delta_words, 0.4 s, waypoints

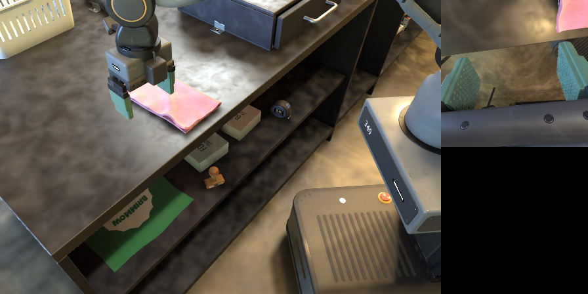R -140 419 492, -7 100 -1, 66 5 75, 86. Camera 1322, -1 75 66, 100 1 0

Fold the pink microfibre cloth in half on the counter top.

R left 61 down 37 away 97 tipaway 12 ccw 7 tipleft 12 close 40
